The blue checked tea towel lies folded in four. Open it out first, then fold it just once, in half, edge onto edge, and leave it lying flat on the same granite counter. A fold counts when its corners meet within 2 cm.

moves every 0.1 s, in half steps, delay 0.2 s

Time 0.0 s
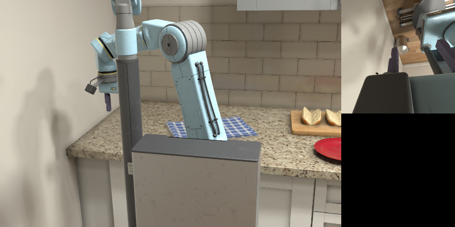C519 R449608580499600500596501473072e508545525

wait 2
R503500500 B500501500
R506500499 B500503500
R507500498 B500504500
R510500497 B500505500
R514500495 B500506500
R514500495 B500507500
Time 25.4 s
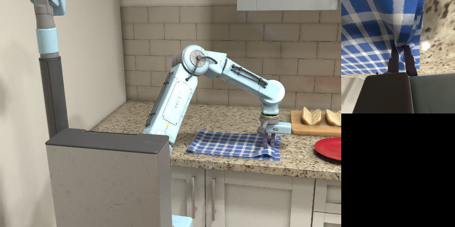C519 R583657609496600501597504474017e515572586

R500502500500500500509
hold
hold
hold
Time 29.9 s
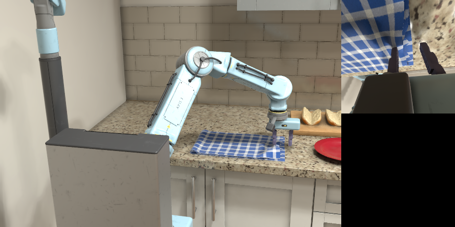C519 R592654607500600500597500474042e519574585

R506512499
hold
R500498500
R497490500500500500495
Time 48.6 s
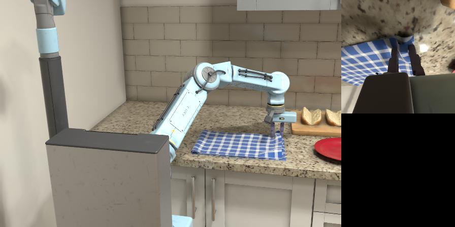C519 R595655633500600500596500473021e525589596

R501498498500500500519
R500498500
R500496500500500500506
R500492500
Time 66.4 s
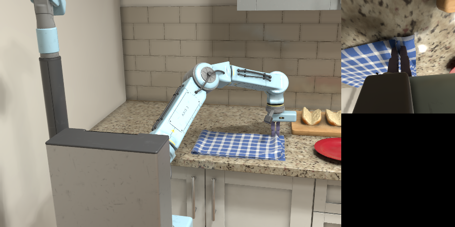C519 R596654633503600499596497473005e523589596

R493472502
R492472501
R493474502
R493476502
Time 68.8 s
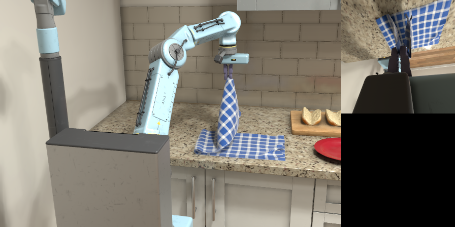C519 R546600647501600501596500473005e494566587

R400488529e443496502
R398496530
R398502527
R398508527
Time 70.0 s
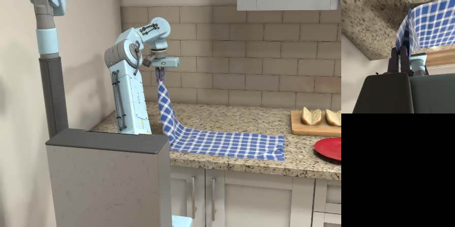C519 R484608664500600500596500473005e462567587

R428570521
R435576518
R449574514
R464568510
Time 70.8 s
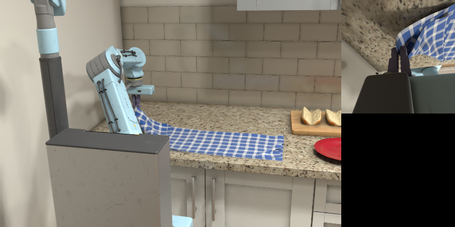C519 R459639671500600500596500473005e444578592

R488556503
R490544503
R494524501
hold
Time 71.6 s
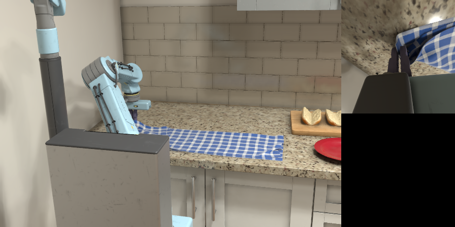C519 R456652672500600500596500473005e441582594

R490498503500500500500
R486496505500500500504
R484494505
R486494505
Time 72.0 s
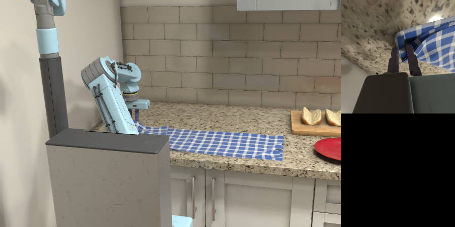C519 R454651672500600500596500473019e440583594

R493482502
R499466502
R503450500
R507442498502498501505
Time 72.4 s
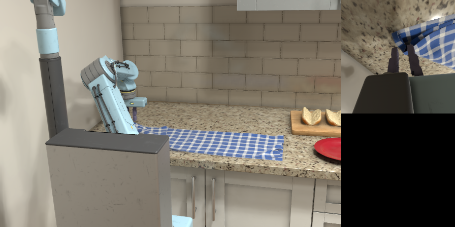C519 R452648673501600500596499473019e440583594

R523448493500490500500e516478489
R544462486500482500507e523476490
R566480480499472502500e535470487
R586490473499464502503
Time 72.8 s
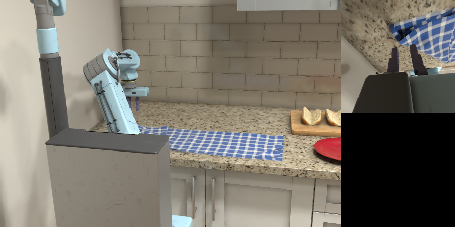C519 R456637672500600500598500478026e443579592

R595496472500462500500
R596498471500462500503
R596498471500462500500
R596496471500462500500
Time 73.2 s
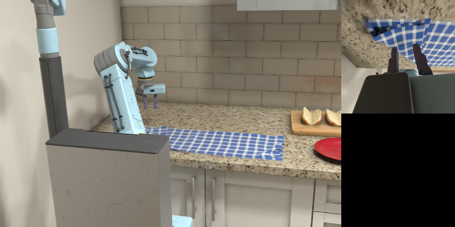C519 R477635665500600500600500508032e455570589

R590496471500464500500e546482490
R582498475500468500503
R563500481500474500500
R541498486500482500500
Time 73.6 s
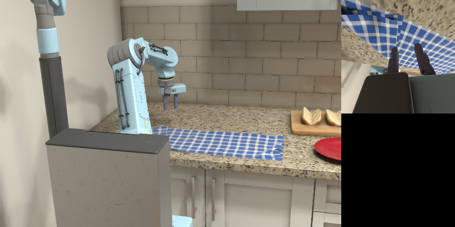C519 R495634660500600500595500531034e464566587

R521498493
hold
R500500500
hold
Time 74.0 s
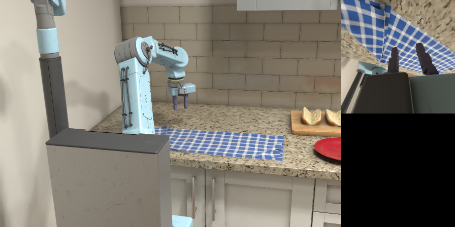C519 R503634658500600500591500542035e470565586

R500502500
R493508502501496498500
R485516506501490498500
R479522507500488500500
R481524508498488499500
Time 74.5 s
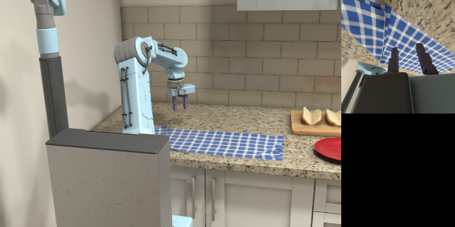C519 R502635658500600501590499543035e470565586

R481522508501488498500
R478522508501486498500
R479524507501486498500
R481524508501488498500
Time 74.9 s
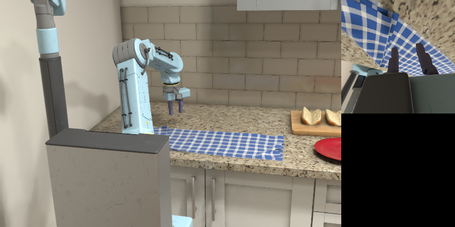C519 R497640660501600501586499552035e468566587

R479522507500488500500
R479522507500488500500
R481524508501488498500
R481524508501488498500
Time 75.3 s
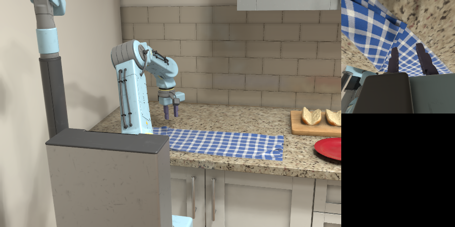C519 R492646662502600501579498561035e466568589

R478524508501486498500
R481524508501488498500
R486524505500492500500e488510509
R490526503500494500500
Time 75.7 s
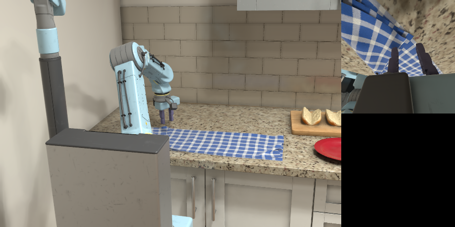C519 R488650663503600502574497567035e465569590

R494528501
R499526502
R500514500
R500504500
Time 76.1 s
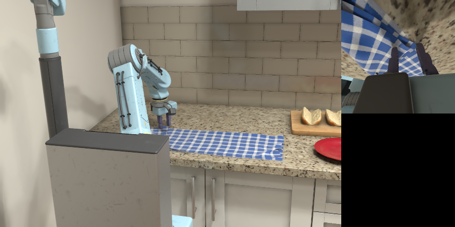C519 R487656664503600502571496570035e463571592

hold
hold
R500504500500500500491
hold
hold
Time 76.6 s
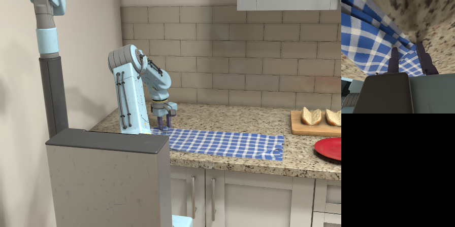C519 R487657664503600503571496570035e463572593

hold
R500504500500500500491
hold
hold
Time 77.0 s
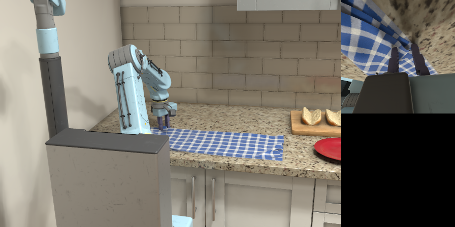C519 R487657664503600503571496570026e463572593

hold
R500504500500500500492
hold
hold
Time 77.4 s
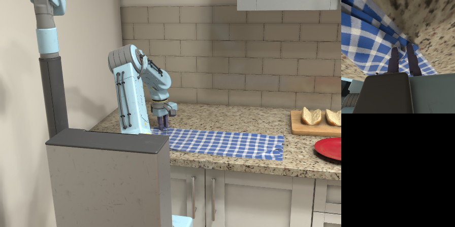C519 R487657664503600503571496570017e463572593

hold
R500504500500500500492
hold
hold
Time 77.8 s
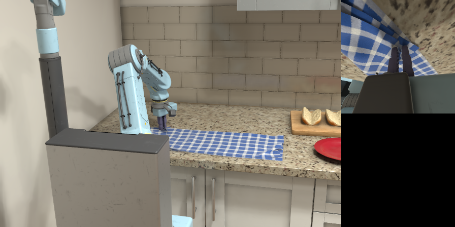C519 R487657664503600503571496570006e463571593

hold
hold
hold
hold
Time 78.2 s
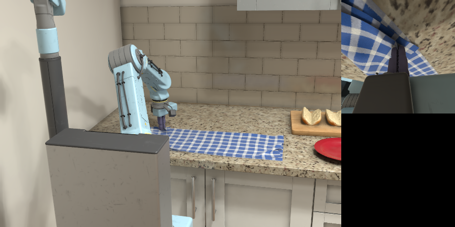C519 R487657664503600503571496570002e463571593

R500502500
R500500500
R498492499
R497482498
R496476495
R496474495
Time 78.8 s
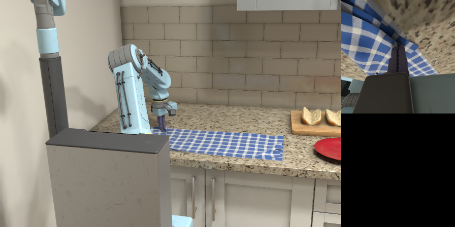C519 R486656664503600503571496570002e463571592

R495474496
R495472496
R495474496
R495478496
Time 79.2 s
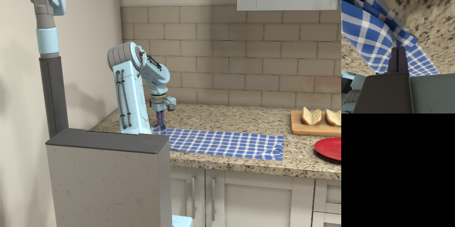C519 R485649663503600503571496570002e463568589

R498486499
R500494500
R500500500
hold
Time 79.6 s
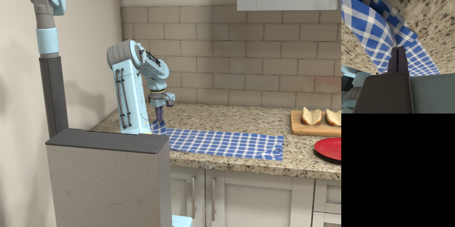C519 R485646662503600503571496570002e463567587

R498498499
R492484497496504502500
R483466492495510504500
R467448480498512503500
R449440465499512502500e477470454
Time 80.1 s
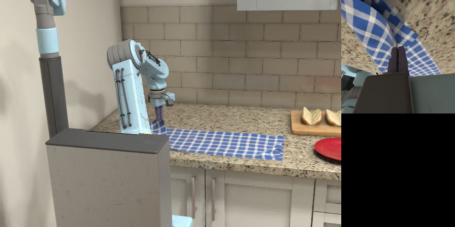C519 R484645662502600502572497569002e463567587

R431444452499510502500e470466441
R422458447499508502500
R418474442500508500500
R417492438498510499500
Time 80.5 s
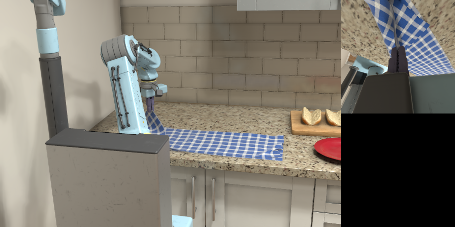C519 R474633655500600501578500563002e459561578

R414514438498510499500
R420532443500508500500
R431550449500508500500
R440564456500510500500
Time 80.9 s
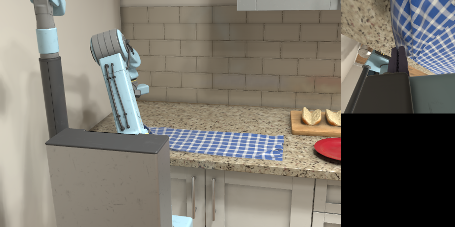C519 R456631642500600500582499557002e454555565

R458570470499508502500e466510499
R475566480499506502500
R486554489500506500500
R492542494
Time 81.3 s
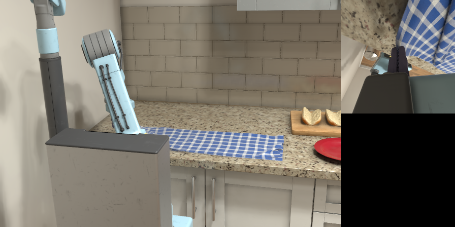C519 R443644632500600500585500552002e448555561

R495524496500502500500
R500508500500502500500
hold
R500500500
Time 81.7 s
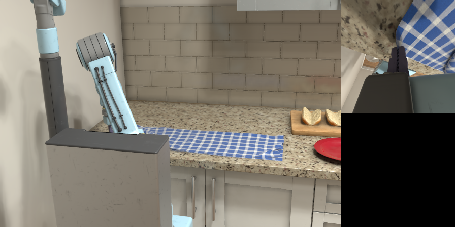C519 R441653631500600500587500550002e444557563

R500500500500500500513
R498498499
R497498498500500500514
R494496498
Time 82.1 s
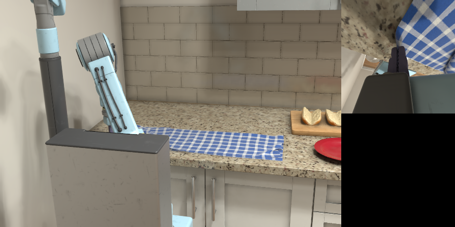C519 R441653631500600500587500549007e444557563

R494496498
R495496496
R497494498
R500480500
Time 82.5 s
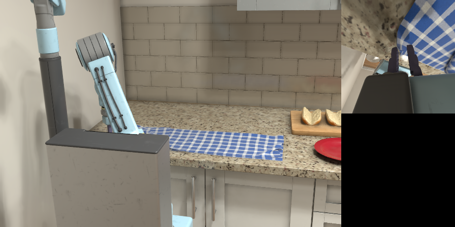C519 R440653630500600500587500549018e444557562

R505464504500500500504
R511450509
R521446516500500500509
R540456533500496500500
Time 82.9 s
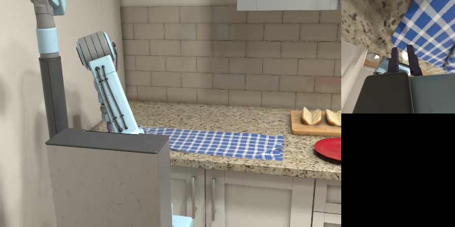C519 R440648630500600500587500549018e446556561

R560472549500490500504
R573486562500488500500
R581490565500488500504e518522555
R584494565500490500500e519524557
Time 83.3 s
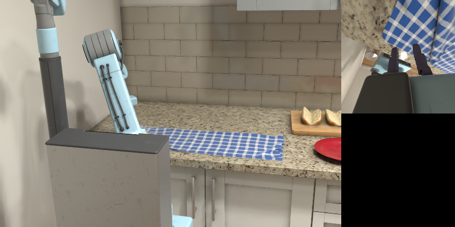C519 R448639637500600500585500552031e450555563

R583498562500490500500e526526558
R589504559500488500500e533528558
R590508557500488500500
R585510550500490500500
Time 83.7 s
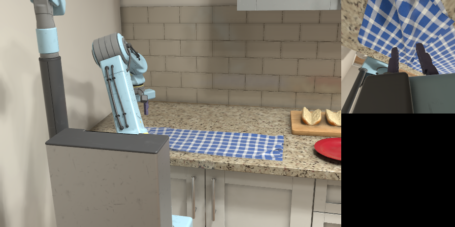C519 R466637651500600500581500559035e455560575

R580512544500490500500
R563510533502492501500
R543508523502496501500
R521504512
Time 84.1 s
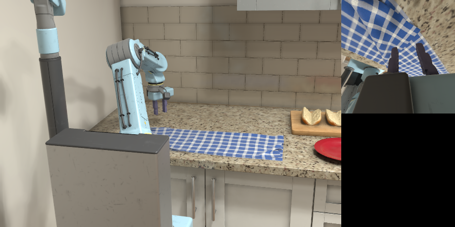C519 R485639662500600499575500566035e464567587

hold
hold
R500498500
R500500500
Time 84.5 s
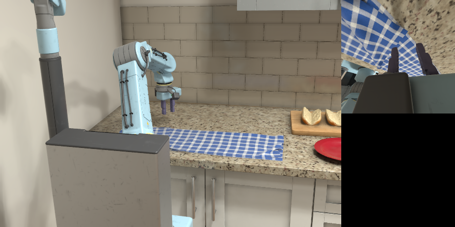C519 R490640665500600500574500567035e467569590

R500510500501500498500
R499520502
R499526502501500498500
R500526500
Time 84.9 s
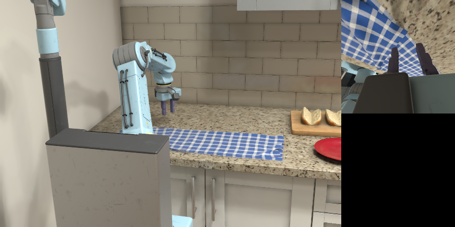C519 R490642666500600500574499567035e467569591

R500528500501500498500
R500528500
R500528500502500497500
R500528500
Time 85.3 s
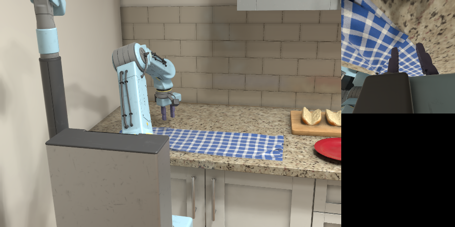C519 R490648666501600501574498567035e466570592

R499528502
R500528500e491510511
R500526500
R500524500
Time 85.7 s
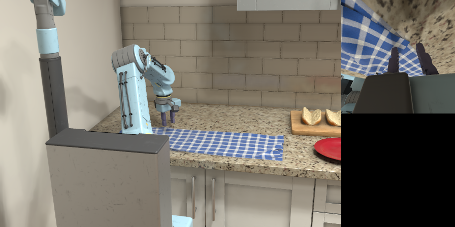C519 R490654666503600502574497567035e465572594

hold
R500504500
R500504500500500500491
hold
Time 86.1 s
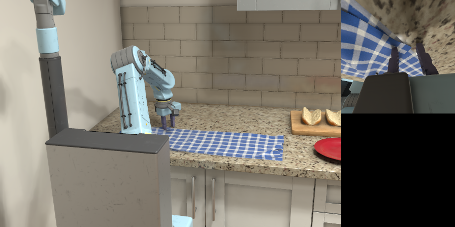C519 R490657666502600502574497567035e465573595

R500504500
hold
R500504500500500500491
hold
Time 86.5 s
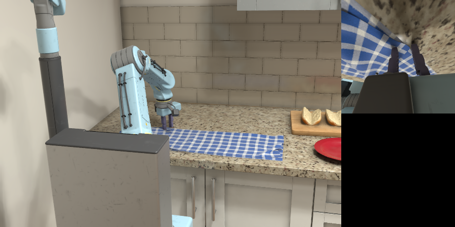C519 R490657666502600503574497567026e465573595

hold
hold
R500504500500500500492
hold
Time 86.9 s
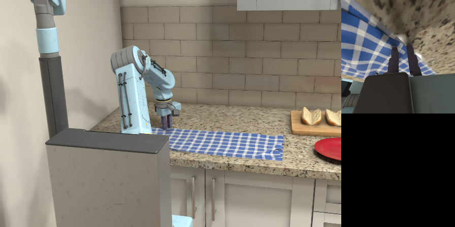C519 R490657666502600503574497567017e465573595

hold
hold
R500504500498500499492
hold
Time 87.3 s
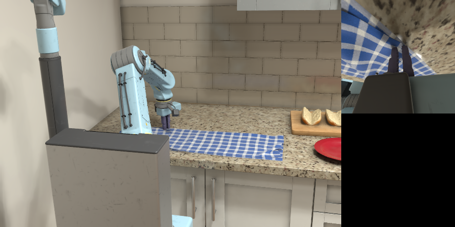C519 R490657666502600503574496567008e465573595

hold
hold
hold
hold
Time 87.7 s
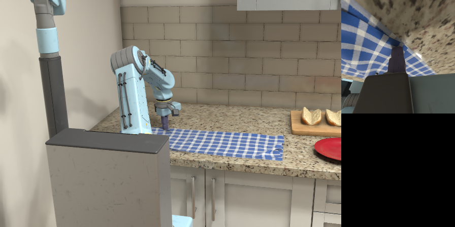C519 R490657666503600502574496567000e465573595

hold
R500502500
R498496499
R497488498
R497478498
R498474496
R496472495
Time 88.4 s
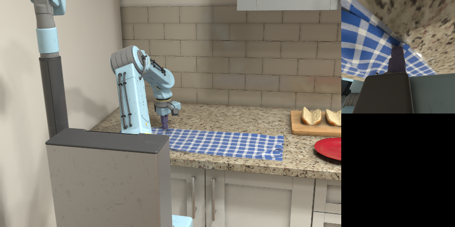C519 R490656666503600502574497567000e465573594

R494472495
R494472498
R497476498
R497482498
